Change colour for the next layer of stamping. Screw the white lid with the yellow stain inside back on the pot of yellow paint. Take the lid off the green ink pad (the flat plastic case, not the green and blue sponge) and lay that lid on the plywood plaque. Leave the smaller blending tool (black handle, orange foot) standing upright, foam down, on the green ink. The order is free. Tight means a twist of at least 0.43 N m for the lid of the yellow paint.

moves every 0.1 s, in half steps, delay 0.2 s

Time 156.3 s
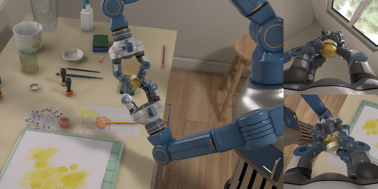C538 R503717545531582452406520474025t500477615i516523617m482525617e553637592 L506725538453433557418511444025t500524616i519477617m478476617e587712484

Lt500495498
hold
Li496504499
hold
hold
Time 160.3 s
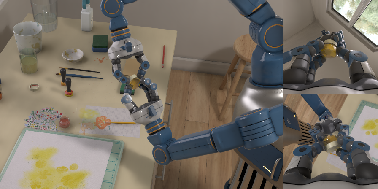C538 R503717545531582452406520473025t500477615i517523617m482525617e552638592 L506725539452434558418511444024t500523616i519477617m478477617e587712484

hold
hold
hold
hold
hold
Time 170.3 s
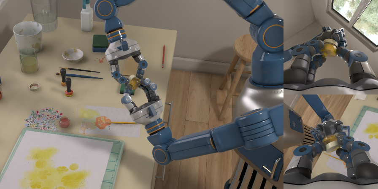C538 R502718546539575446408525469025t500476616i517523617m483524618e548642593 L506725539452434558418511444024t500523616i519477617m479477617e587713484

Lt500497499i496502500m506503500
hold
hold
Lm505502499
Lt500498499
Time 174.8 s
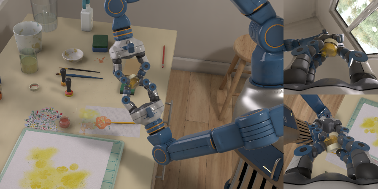C538 R503717545527585454405517475023t500479615i516524618m481525618e554636592 L506725539453433558412529462026t500525617i519477618m482477617e587713484

hold
hold
hold
hold
hold
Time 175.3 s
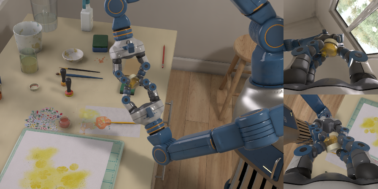C538 R503717545527585454405517475023t500479615i516524618m481525618e554636592 L506725539453433558412529462026t500525617i519477618m482477617e587713484

hold
hold
hold
hold
hold
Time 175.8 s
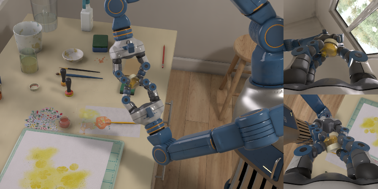C538 R503717545527585454405517475023t500479615i516524618m481525618e554636592 L506725539453433558412529462026t500525617i519477618m482477617e587713484

hold
hold
hold
hold
Lt500496498i496502499m503503499
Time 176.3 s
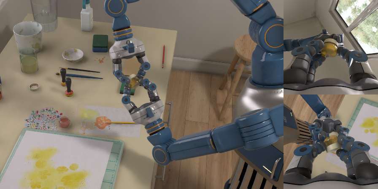C538 R503717545527585454405517475023t500479615i516524618m481525618e554636592 L506725539453433558412529462026t500525617i519477618m482477617e587713484

Lt500494497i496503499m503504499
hold
Ri498497499m507494498
hold
hold
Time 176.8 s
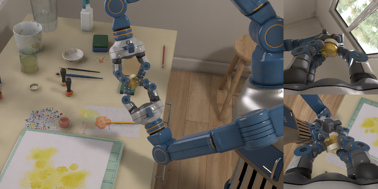C538 R503717545527585454405517475023t500479615i516524618m481525618e554636592 L506725539453433558412529462025t500525617i519477617m482477617e587713484

R502500498498498502500 L498498502498498500500
R504500497495494505500 L500498502496494503500
R504500499492490510500 L501498504493490507500
R502500502491486514500 L499498504490486510500
R502500500487482517500 L498498502486482513500
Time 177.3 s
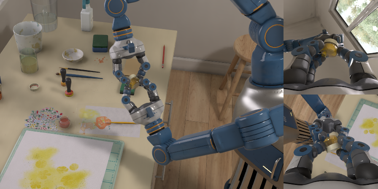C538 R503717545527584453405515473023t500479615i516524618m481525618e554636592 L506725539453433558413527460025t500525617i519477617m482477617e587713484

R502500500485478519500 L500498500487478517500
R502502500483478520500 L500498502485478517500
R502502500483478520500 L501498504485478517500
R502500500485478519500 L501500504485478517500
R502502500485478519500 L500500502485478517500
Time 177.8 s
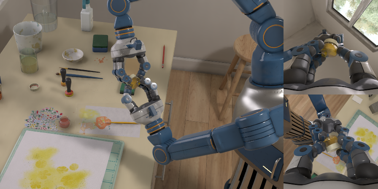C538 R503717546523582448410497456023t500479615i516524618m481525618e555635595 L506725539452433557418509443025t500525617i519477617m482477617e587713484

R502502500483478520500 L500500502485478517500
R502502502483480520500t500502499i500495498m503495498 L501498504485480517500
R500500502487482517500 L501498504487482515500
R500500500488486513500 L500498502490484512500
R502500498491490508500 L500500502493490507500
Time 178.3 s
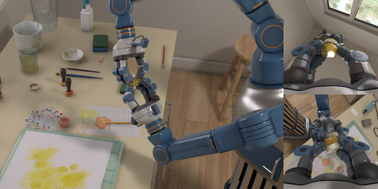C538 R503718546520578441423476441023t500479615i516524618m481525618e556636599 L507725539453433557431487428025t500525617i519477617m482477617e587713484

R502500498497494505500 L500500502496496503500
R502500498498498502500
R502500498498500502500 L500500502500498500500
hold
Rt500502500i499497499
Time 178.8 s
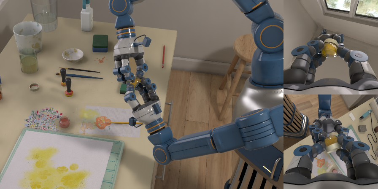C538 R503718546520576438430468437023t500478614i516523617m481525618e556637600 L507725539453433558438479424025t500525617i519477617m482477617e587713483

hold
hold
hold
hold
hold
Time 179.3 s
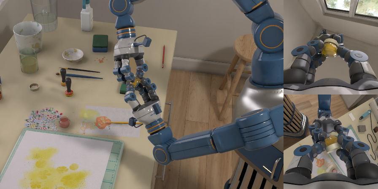C538 R503718546520576438430467437023t500478615i516523617m481525618e556637600 L507725539452433557439478424025t500525617i519477617m482477617e587713483

hold
hold
hold
hold
hold
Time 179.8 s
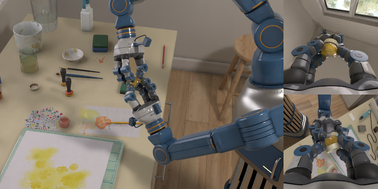C538 R503718546520576438430467437023t500478615i516523617m481525618e556637600 L507725539452433557439478424025t500525617i519477617m482477617e587713483

hold
hold
hold
hold
hold
